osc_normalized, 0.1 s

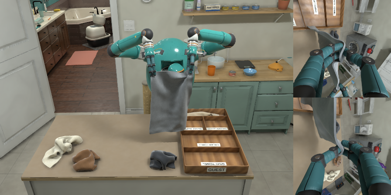R 581 -147 1259, 61 11 -78, 79 -2 61, 0, tips 0 -7 146, 12 6 147, -12 3 146. L 582 68 1260, 61 -12 -78, 79 1 62, 0, tips 0 6 143, 12 -6 145, -12 -6 145. Base. Camera 1977 -153 1878, -87 -2 -48, -1 100 -3

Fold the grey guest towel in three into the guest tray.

[0.000, 0.000, 0.000, 0.000, 0.000, 0.000, 1.00, 0.000, 0.000, 0.000, 0.000, 0.000, 0.000, 0.000, 0.000, 0.000, 0.000, 0.000, 0.000, 0.000, 0.000, 0.000, 1.00, 0.000, 0.000, 0.000, 0.000, 0.000, 0.000, 0.000, 0.000, 0.000, 0.000, 0.022, 0.000]
